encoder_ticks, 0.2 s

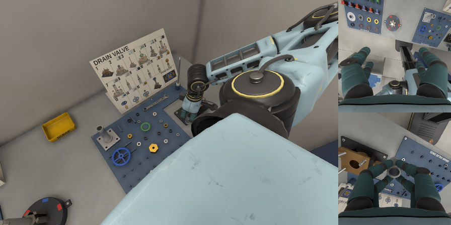R joints 66 107 -107 135 -116 57 112, 237 -383 150, 0 1 -100, -22 98 1, 4, tips 19 -10 130, 19 9 130, -19 9 130, -19 -10 131. L joints 157 42 -120 86 -45 113 -50, 394 240 641, 0 0 -100, 0 -100 0, 100, tips 19 58 131, 19 -58 131, -19 -58 131, -19 58 131. Torso joints 900. Base. Head -52 58. Camera 94 -56 727, 33 -42 -85, -79 -61 0
2801,3269,827,3589,732,2701,3319,4,19,-10,130,19,9,130,-19,9,130,-19,-10,131,3832,2525,681,3024,1541,3328,1479,100,19,58,131,19,-58,131,-19,-58,131,-19,58,131,900,0,0,2048,1455,2706

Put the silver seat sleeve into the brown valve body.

2832,3324,901,3503,876,2746,2974,0,18,-4,127,19,-4,124,-19,-4,124,-19,4,124,3832,2523,681,3021,1541,3329,1477,100,19,58,131,19,-58,131,-19,-58,131,-19,58,131,899,0,0,2048,1455,2706
